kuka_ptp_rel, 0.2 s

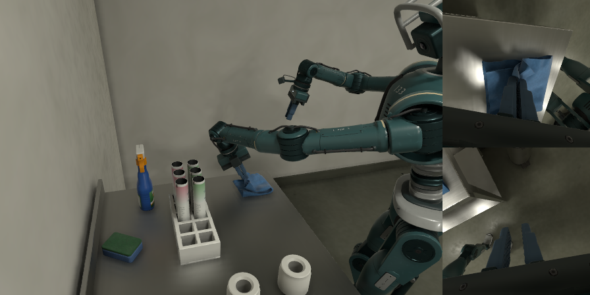R joints 71 40 -62 104 72 -94 27, 501 -148 183, 23 14 -96, 51 -86 0, 18. L joints 75 17 -85 36 103 -94 -34, 552 166 37, -36 -27 -89, -70 -55 45, 3. Torso joints 486. Camera 131 1067 668, 44 -77 -46, -86 -50 0

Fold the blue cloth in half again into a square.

R: PTP_REL {A1 0.01, A2 0.03, A3 0.02, A4 0.16, A5 0.00, A6 -0.04, A7 0.11}
L: PTP_REL {A1 -0.23, A2 -1.50, A3 0.17, A4 -3.60, A5 0.22, A6 -0.73, A7 -1.84}
L: GRIP(1.9)
